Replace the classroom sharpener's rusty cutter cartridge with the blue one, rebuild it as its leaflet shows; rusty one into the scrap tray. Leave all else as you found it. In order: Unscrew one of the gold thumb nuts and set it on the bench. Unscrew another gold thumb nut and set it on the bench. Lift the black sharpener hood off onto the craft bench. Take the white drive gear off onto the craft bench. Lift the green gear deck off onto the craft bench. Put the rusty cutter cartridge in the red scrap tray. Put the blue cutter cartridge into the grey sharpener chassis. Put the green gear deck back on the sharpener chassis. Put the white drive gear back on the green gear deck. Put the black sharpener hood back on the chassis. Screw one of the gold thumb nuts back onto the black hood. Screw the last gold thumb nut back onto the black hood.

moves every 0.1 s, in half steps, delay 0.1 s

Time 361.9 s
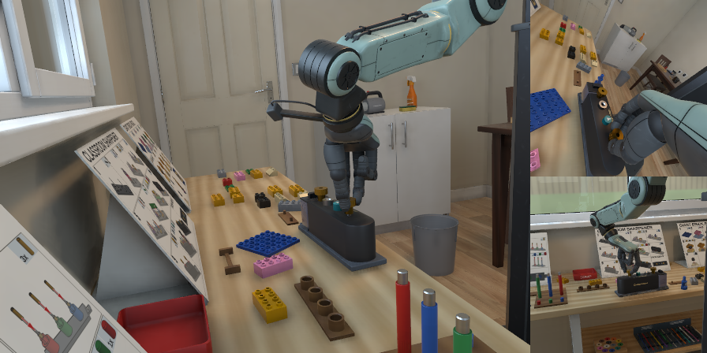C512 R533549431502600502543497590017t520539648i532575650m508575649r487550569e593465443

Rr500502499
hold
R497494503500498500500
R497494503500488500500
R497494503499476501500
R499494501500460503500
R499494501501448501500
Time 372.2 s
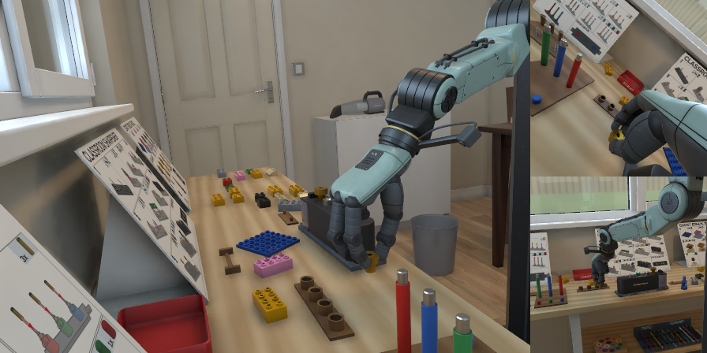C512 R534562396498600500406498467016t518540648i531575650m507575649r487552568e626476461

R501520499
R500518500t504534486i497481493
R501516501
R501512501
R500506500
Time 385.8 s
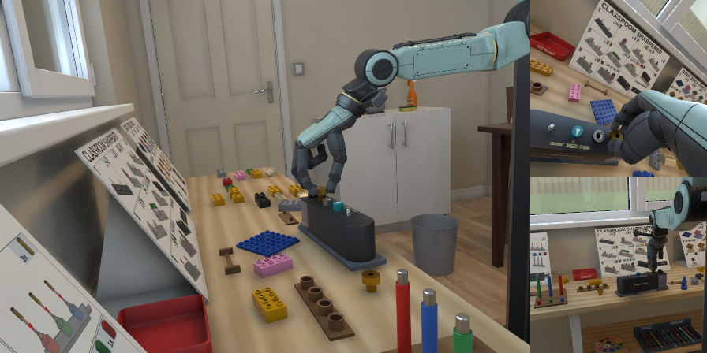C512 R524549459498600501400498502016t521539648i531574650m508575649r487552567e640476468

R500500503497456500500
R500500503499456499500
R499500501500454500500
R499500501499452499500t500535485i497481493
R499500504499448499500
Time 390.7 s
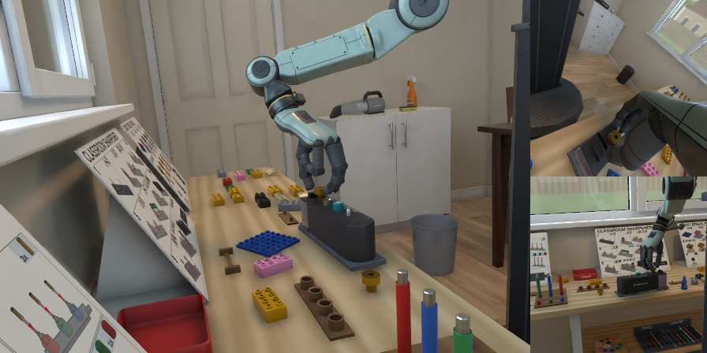C512 R525548459501600498567498426038t519527648i531585650m508585650r487548579e582462472

R500500500500572500500
R500500500500580500500
R501500499499582501500
R501500499499582501500
R501500501500582503500
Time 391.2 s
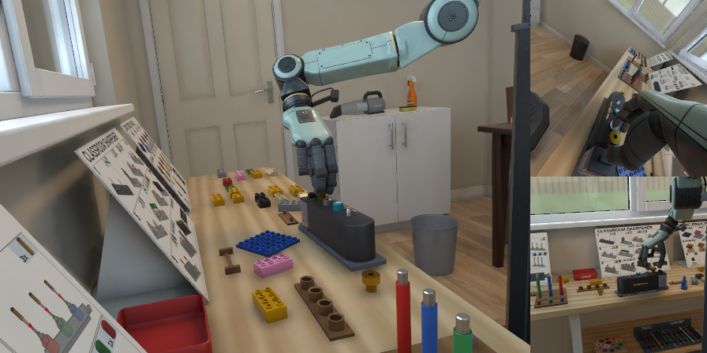C512 R524548459500600498507498400038t519527648i531585650m508585650r487548579e599470474

R500500500501582501500
R500500500501580501500
R500500500500576503500
R501500499500570503500
R501500499500564503500
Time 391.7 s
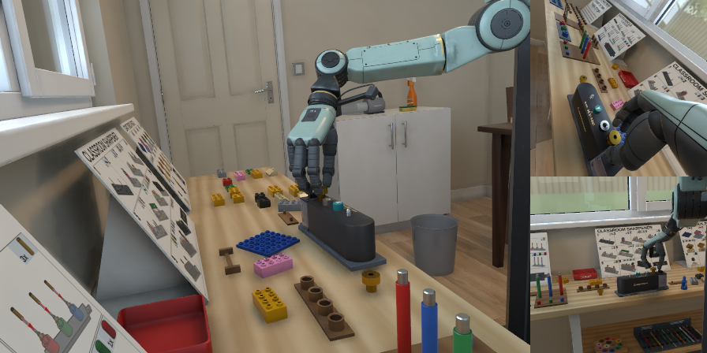C512 R524547459499600499436498423038t519527648i531585650m508585650r487548579e623476470

R500500500501556501500
R500502500501552501500
R500502500501550501500
R500500500501546501500
R499500499501544501500
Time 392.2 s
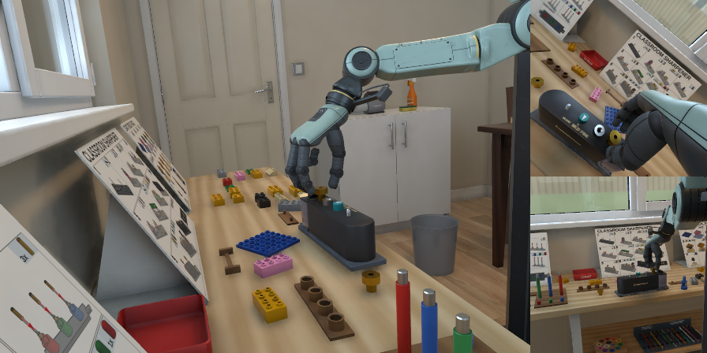C512 R524548459498600500406498467038t519527648i531585650m508585650r487548579e636477467

R501502499501544501500
R500500500501542501500
R500500500500542500500
R500500500500544500500
R500500500500544500500
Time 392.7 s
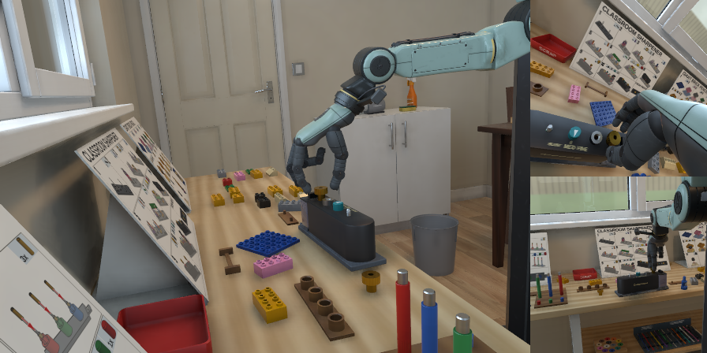C512 R524547459498600501400498508038t519527648i531585650m508585650r487548579e639476468

R499500499500546500500
R499500499500548500500
R499500499500550500500
R500500500501556499500
R500500500501562499500
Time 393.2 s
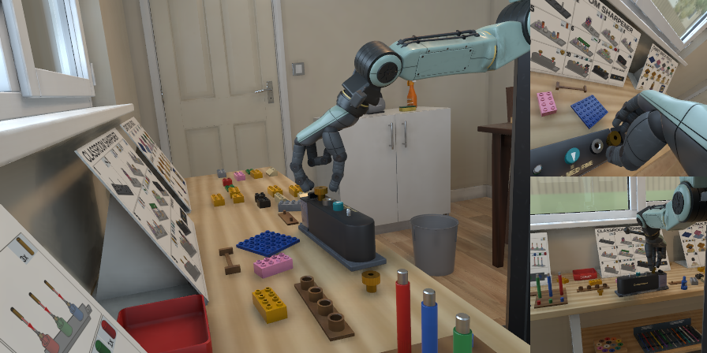C512 R524548459498600501414497551038t519527648i531585650m508585650r487548579e635477468

R499500499501568499500
R499500499499574499500
R499500499499580499500
R500500500500582497500
R500500500500582497500
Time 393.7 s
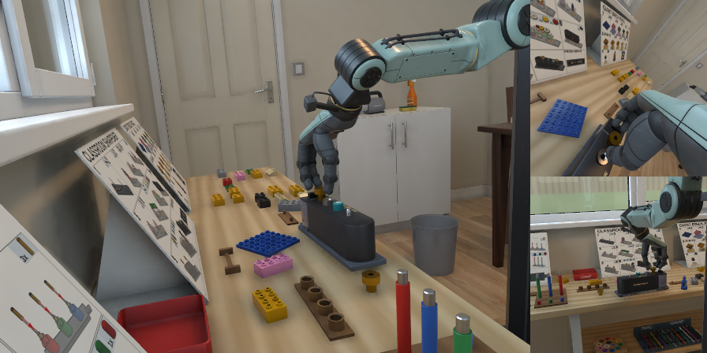C512 R524548460499600502465498594038t519527648i531585650m508585650r487548579e618475462

R500500500500580497500
R499500499499582496500
R499500499499582496500
R500500500500574497500
R500500500499558499500
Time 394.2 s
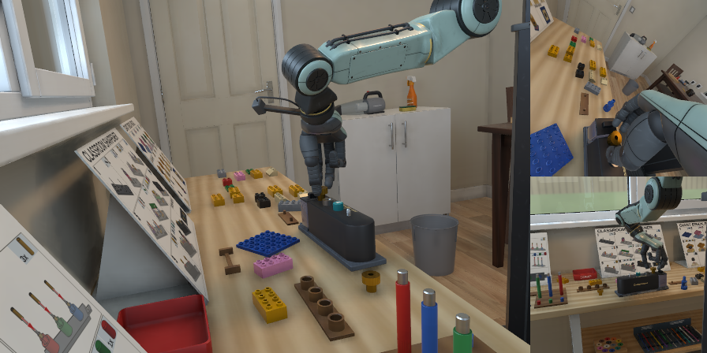C512 R524548460501600503541497591038t519527648i531585650m508585650r487548579e594468455

R500500500497540497500
R500506500497520497500
R497510497
hold
hold
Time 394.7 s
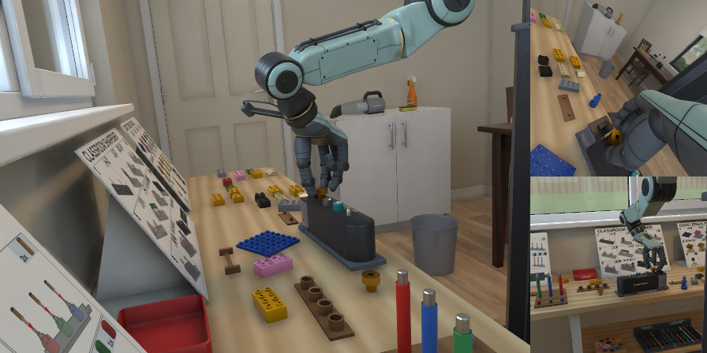C512 R524549460502600502567497574038t519527648i531585650m508585650r487548579e584463454

hold
Ri500499500m500499500
Rt500504500i500495500m500496500
Ri500495500m500495500
Rt500504500i500495500m500495500
Rt500504500i500495500m500495500
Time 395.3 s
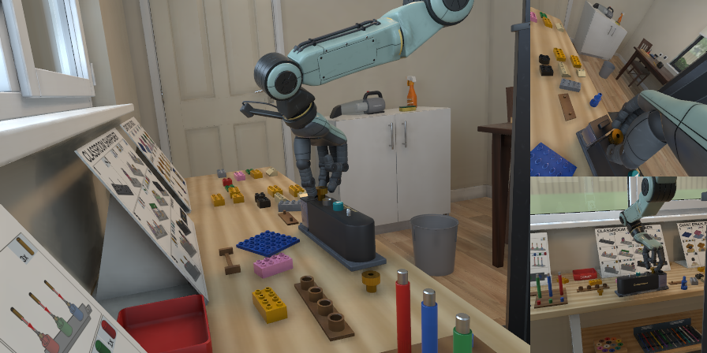C512 R524549460502600501567497574030t519531648i531580650m508580650r487548579e584463454

Ri500495500m500495500
Rt500503500i500494500m501500500
Rt500504500i500499500
Rt500504500
Rt500502499i499496499m500498499
Rt502515495i498487496m499490496r500500498
Rt503528490i497481494m499484494r500500496
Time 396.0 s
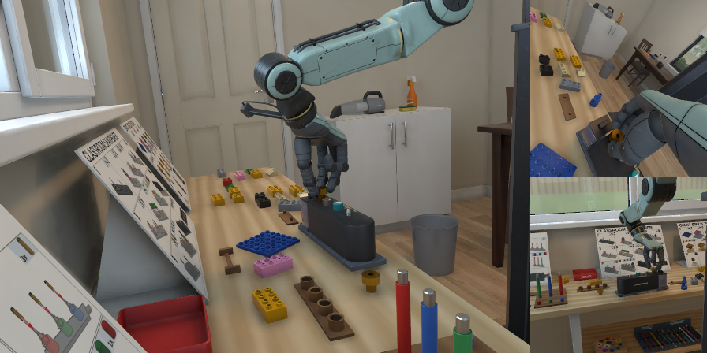C512 R524549460503600501567497574021t519536648i531576650m509578650r487548579e584463454

Rt504534486i497479492m499483493
Rr500500496
Rt503532487i496482493r500500497
Rt502525491i496486495m499487495r500500497
Rt503528489i497484494m499485494r500501497
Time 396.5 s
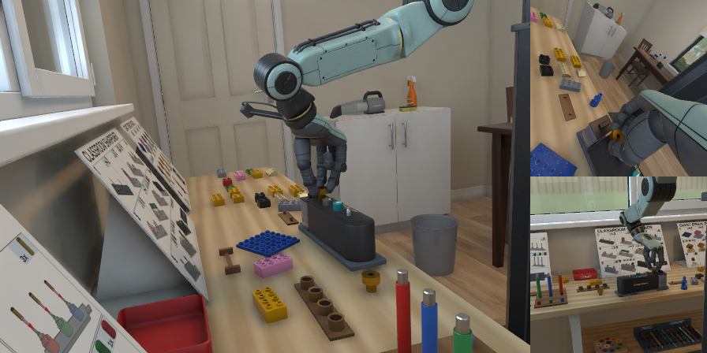C512 R524549460502600501567497574017t520538648i531573650m508576649r487548573e584463454

Rt504533486i497481493m499483493r500501497
R501498499500490500500r500501497
R501498499500478500500t503533486
R503500497500462500500r500501498
R503500497500448500500
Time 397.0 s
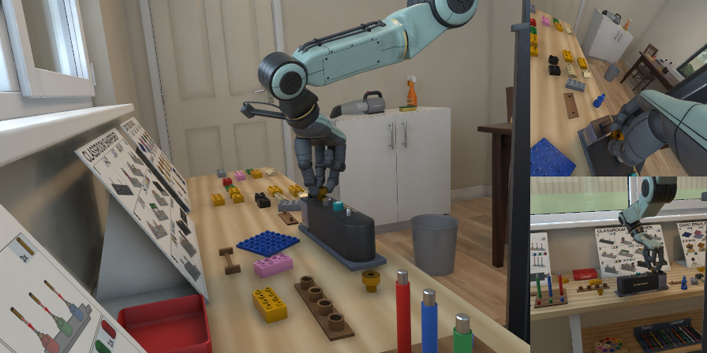C512 R523549460503600502558497581016t521539648i532572650m507576649r487550569e586464454

R504498499499442501500r500502499
R504498499499442501500
R504500499501442501500
R503500500501440501500
R503498500500440500500
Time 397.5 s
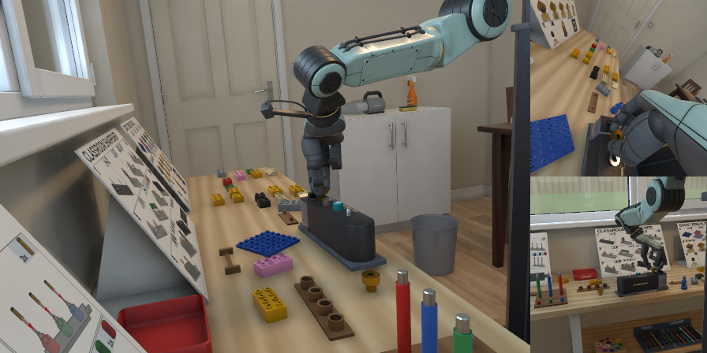C512 R523549459501600502508498600016t521539648i532571650m507576649r487552568e602471456

R504498501500442500500
R504500501500442503500
R504500501500440503500t501533486i496483493
R504498501500440500500
R503498503500442500500
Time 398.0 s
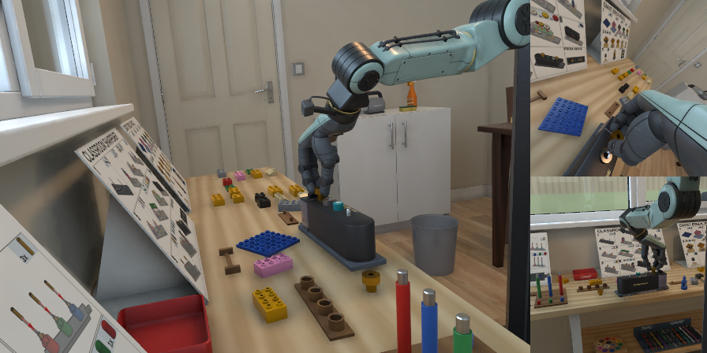C512 R523549459500600502454498589016t521539648i531571650m507576649r487552568e619475462

R504498504499442501500
R504498504500440503500
R504498504501440501500
R504498504500442500500
R503498506499446501500
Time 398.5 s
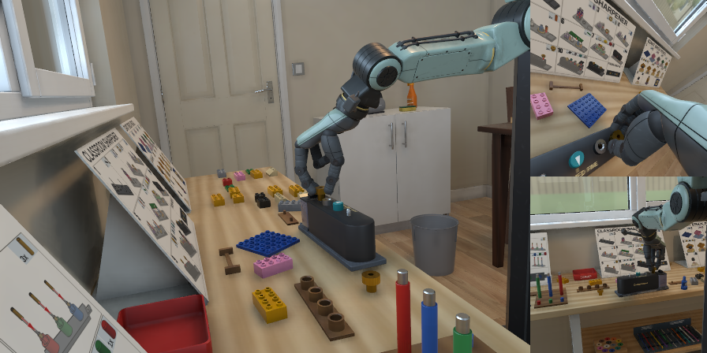C512 R524549458499600502414498551016t521539648i531571650m507576649r487552568e633477467

R503498506500450503500
R503498506501454501500
R501498507500456500500t500533486
R500498506500456500500
R500498506500456500500
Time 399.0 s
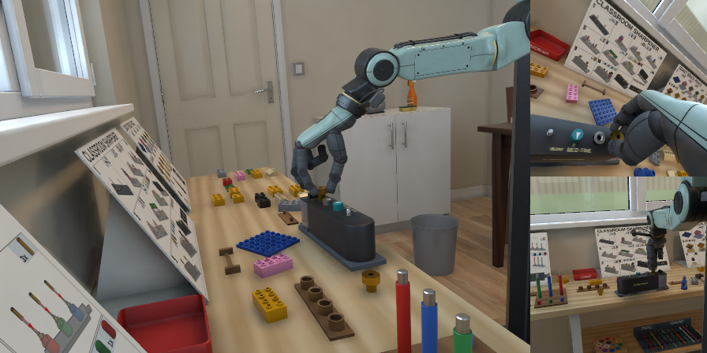C512 R524549458498600501400498508016t521538648i531571649m507575649r487552568e639476468

R500498506499456501500
R500498506499456501500
R498498507500456500500
R498498507500454500500
R498498507501452501500
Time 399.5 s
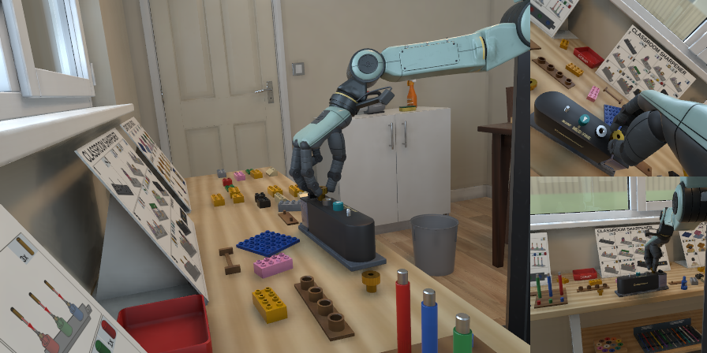C512 R525549458498600500406498466015t520539648i531571649m507576649r487552568e637477467

R497498506500446500500t499532486m500483492
R496498507500442500500
R496498507500442500500
R496498507500442500500
R494498506500442500500
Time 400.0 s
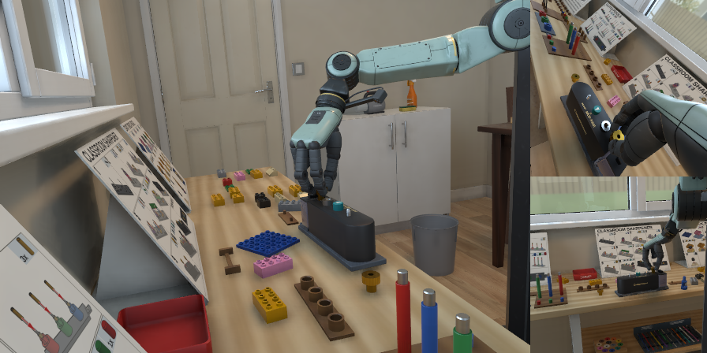C512 R525549458498600499435497424015t519539647i531571649m508576649r487552568e626476469

R494498506500442500500
R493498504501440499500
R493498504501440499500
R493498504500442500500
R491498503500442500500
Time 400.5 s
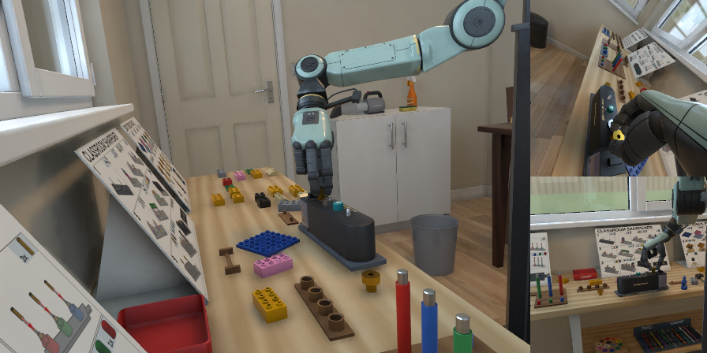C512 R525549459499600498486497401015t519539647i531571649m508576649r487552568e609473473

R491498503500442500500
R493498501501442499500
R493498501501440499500
R492498500500440500500
R493498498500442500500
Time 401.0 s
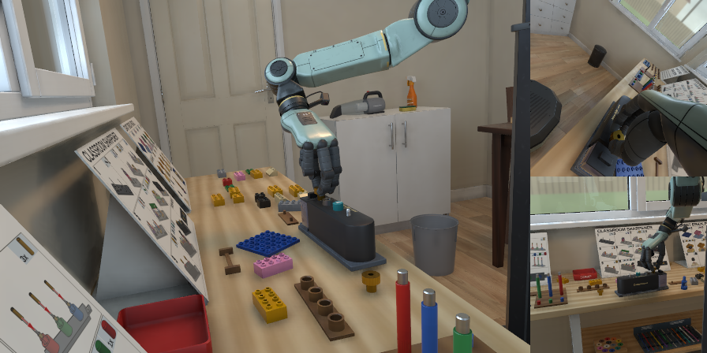C512 R525549460500600497540497408015t519539647i531571649m508576649r487552568e591467474

R493498498500448500500
R494498497500458500500
R494498497501472501500
hold
hold
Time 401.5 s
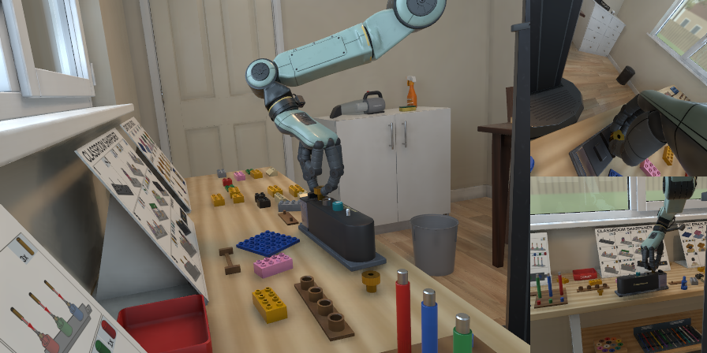C512 R525549460501600497571497430015t519539647i531570649m508576649r487552568e580461472

hold
R497498497500500500500t500518494i498491497m500489496
Rt500502500i500499500m500499500
Rt500499500i500501500m500501500
hold
Rt499500499i499500499m500500499
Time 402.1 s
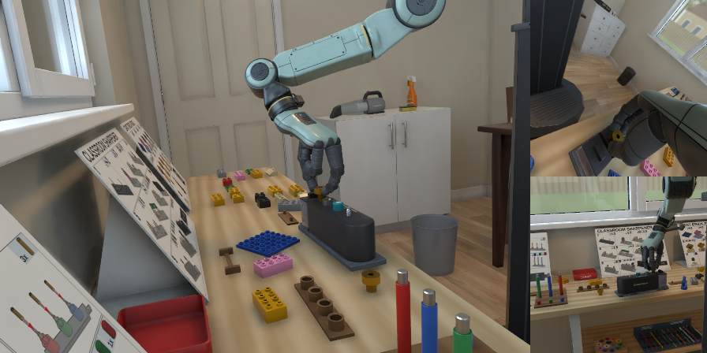C512 R525548460501600497571497430020t520536648i532573650m508578650r487552568e579461472

Ri499500500m500501500
Rt499497500i499503500m500504500
Rt499492501i500511500m500509500r500498505
Rt500491501i499513499m500507500r500499506
Rt501494501i499509500m500503500r500499506
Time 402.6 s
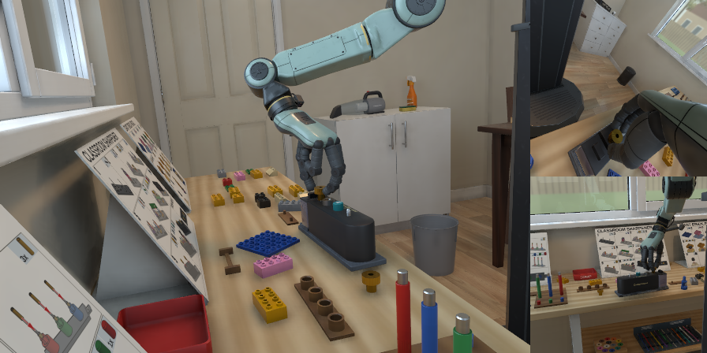C512 R524548460501600497571497430033t518531648i531581650m508585650r487550571e579461472

Rt501498500i499502500m500499500r500499506
Ri500498501r500498505
Rr500499504
R500500500
hold
hold
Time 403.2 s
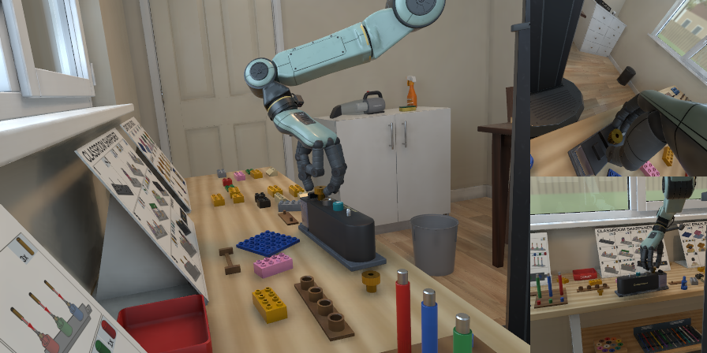C512 R524548460501600497571497430038t519527648i531585650m508585650r487549579e579461472

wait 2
R501496499
R503492497500502500500
R503494497500516500500
R500496500500536500500
R500500500500558500500
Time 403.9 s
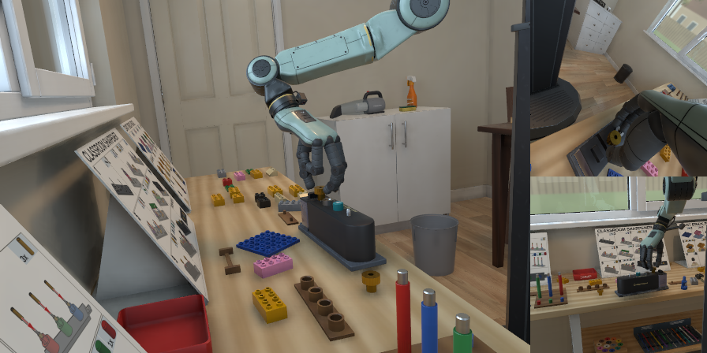C512 R525547459501600498565498424038t519527648i531585650m508585650r487549579e581462472

R500500500500572500500
R501500501500580500500
R500500500499582501500
R501502499499582501500
R501500499501582501500
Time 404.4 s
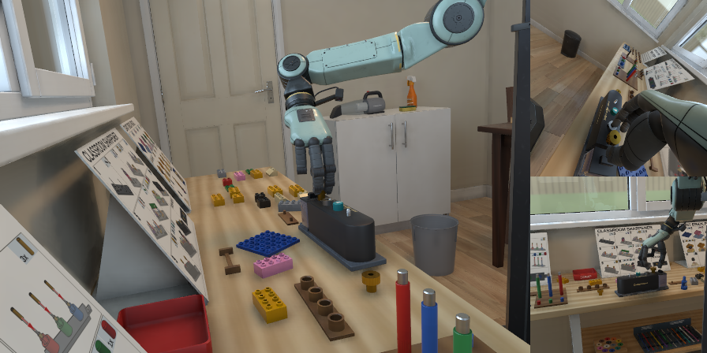C512 R524547459500600498499498400038t519527648i531585650m508585650r487549579e600470474

R501500499501582501500
R500500500500580503500
R500500500500574503500
R500500500500570503500
R500502500501564501500
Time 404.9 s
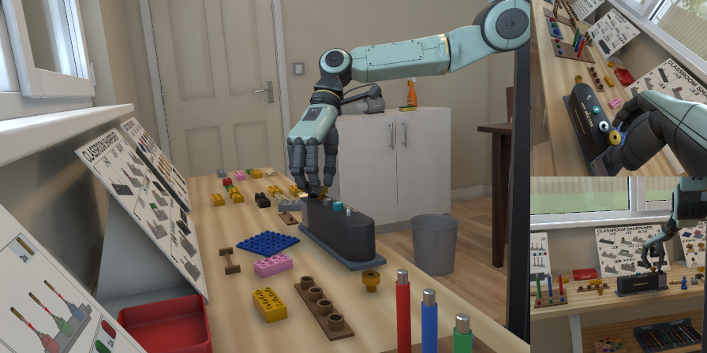C512 R524547459499600499431498427038t519527648i531585650m508585650r487549579e623476470

R500502500501556501500
R501500499500552503500
R501500499501548501500
R500500500501546501500
R500500500501544501500
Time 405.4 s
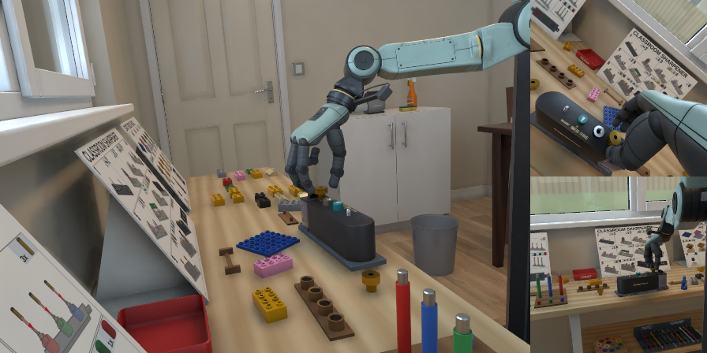C512 R524547459498600500404498471038t519527648i531585650m508585650r487549579e636477467

R501500499501544501500
R500500500500544500500
R500502500500544500500
R500502500501544499500
R500500500501544499500
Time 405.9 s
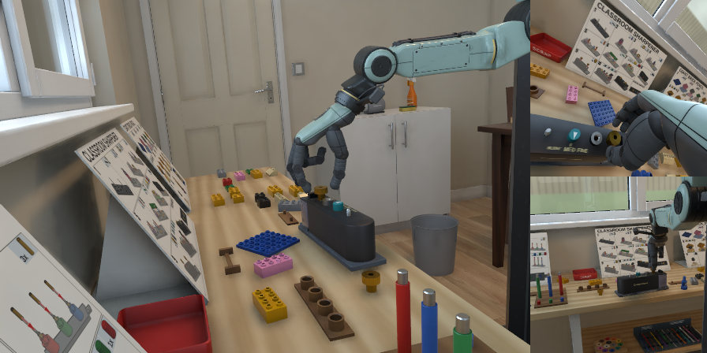C512 R524547459498600501401498513038t519527648i531585650m508585650r487549579e640476468

R499498499501546501500
R499500499501548501500
R499500499500550500500
R499500499500556500500
R499500499500564500500
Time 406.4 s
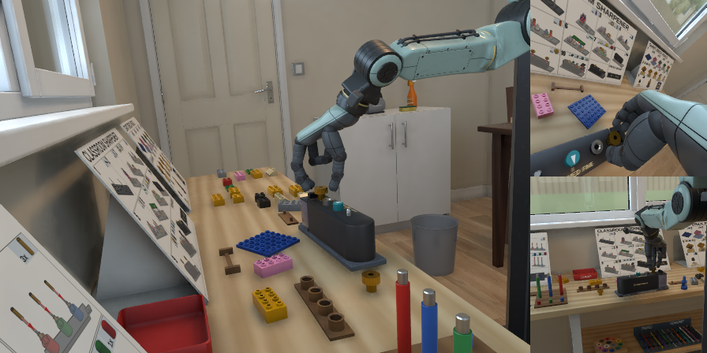C512 R524547459498600502417497556038t519527648i531585650m508585650r487549579e635477468

R500500500500570497500
R500500500500576497500
R499500499500580497500
R499500499500580497500
R499500499500582497500
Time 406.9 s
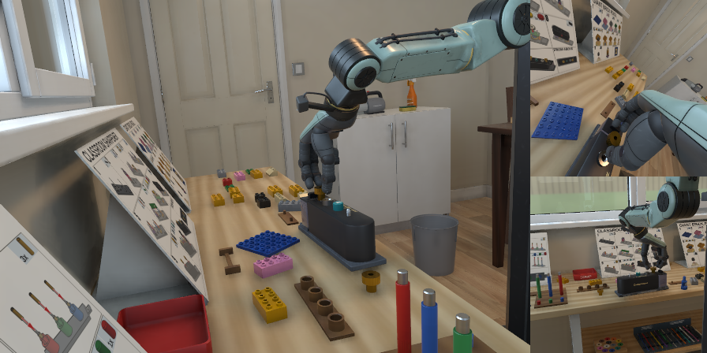C512 R524547460499600503474497596038t519527648i531585650m508585650r487549579e618475462

R500500500500582497500
R500500500499582499500
R500500500499582499500
R500500500499574496500
R500498500497556497500
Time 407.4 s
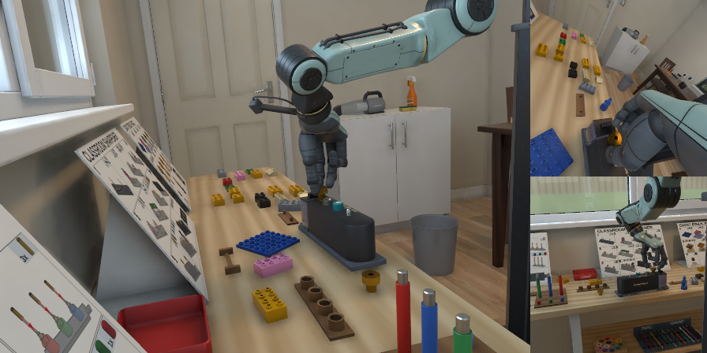C512 R524547460500600503549497587038t519527648i531585650m508585650r487549579e595468455

R499502499497536497500
R499508499499518499500
R499508499
R500506497
hold
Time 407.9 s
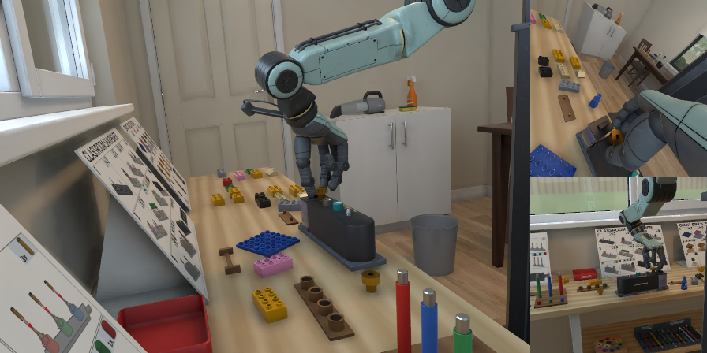C512 R524549460502600502568497574038t519527648i531585650m508585650r487549579e585463454

R500500500
hold
Rt500502500i500495499m500497500
Rt500504500i500494499m500495500
Ri500495500
Rt500503500i500496500m500495500
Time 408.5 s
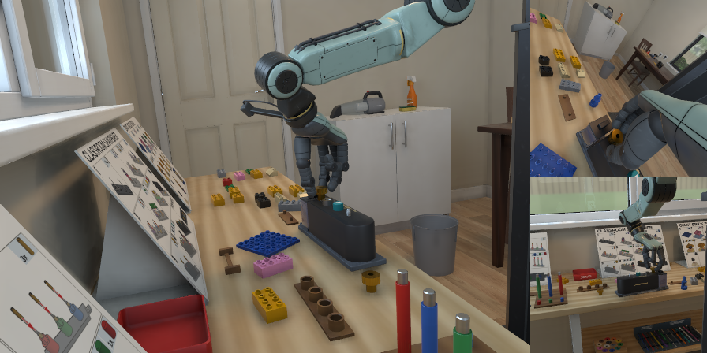C512 R524549460502600502567498574031t520530648i531580649m508581650r487549579e584463454

Rt500503500i500496500m500495500
Rt500503500i500495500m500495500
Rt500504500i500496500m501500500
Rt500504500i500501500m500501500
Rt500504500
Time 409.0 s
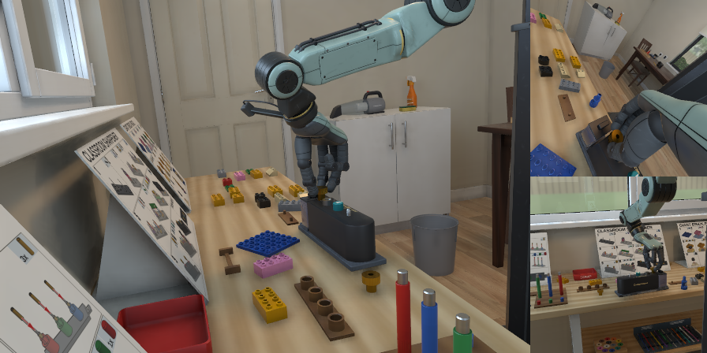C512 R524549460502600502567497574022t520535648i531575650m508577650r487549579e584463454

Rt500503499i499496499m500497499
Rt501516495i499489497m500490496r500500498
Rt503529489i498483494m499484493r500500496
Rt504534486i497481493m499482492
Rr500500497
Rr500500497
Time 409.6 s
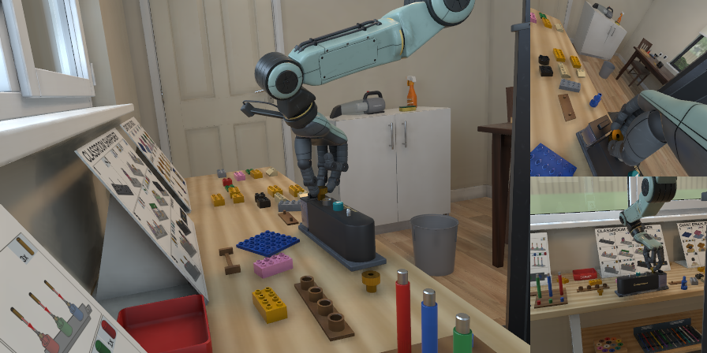C512 R524549460502600502567498574017t520538648i531573649m508575649r487549576e584463454

Rr500500497
Rr500501497
R500498500499494499500r500501497
R500498500499482499500
R500498500500468500500r500501497
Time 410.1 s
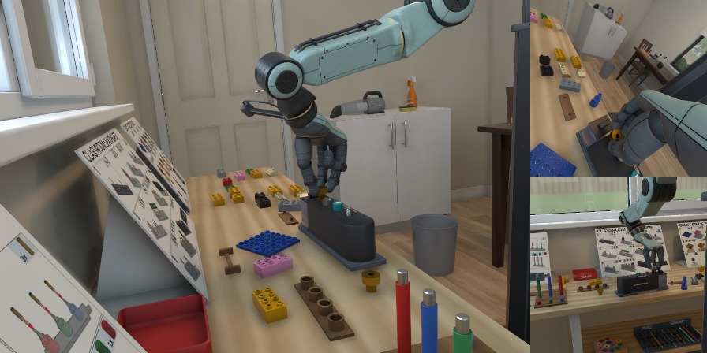C512 R524549460502600501566497575016t520539648i531573649m508575649r487550571e585463454

R501498499501454501500
R501498499501446501500
R501498499500442500500t503533486r499501499
R501498499500442500500
R501498501499442501500
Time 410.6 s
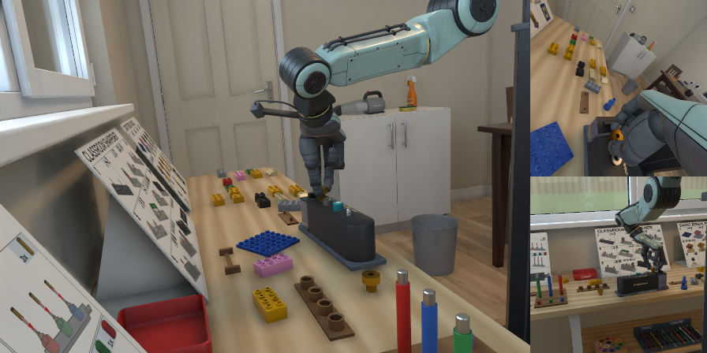C512 R524549459502600502528497596016t520539648i531574650m508575649r486551568e597469455

R501498501500442503500
R503498500501442501500
R501500501500442500500
R501500501499442501500
R501498501500442503500
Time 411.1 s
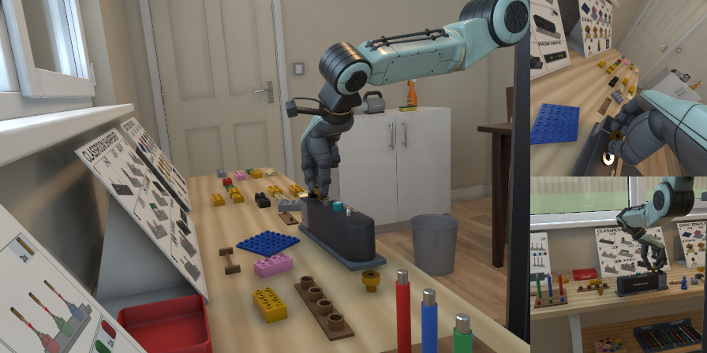C512 R524549459501600503473498596016t520538648i531573649m508575649r486552568e614474460

R501498501500442503500
R501500501499442501500
R501500501499442501500
R501498501499442501500
R501498501500444500500
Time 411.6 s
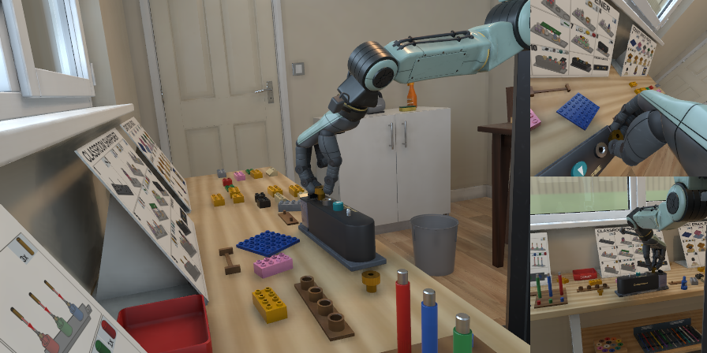C512 R524549459499600502426498567016t520538648i531573649m508575649r486552568e630476466

R500498503499446501500
R500498503499448501500
R500498503499452501500
R500498503499456501500
R500498503499458501500
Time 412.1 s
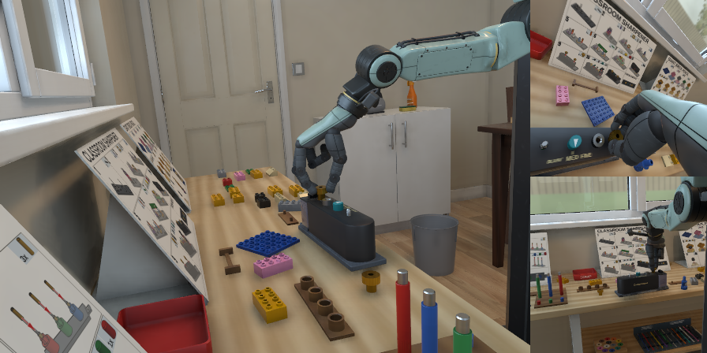C512 R524549459498600502403498522016t520538648i531573649m508575649r486552568e639476468

R500498503499458501500
R500498503500458500500m499485493
R499498501500458500500
R499498501499456499500
R499498504497454500500
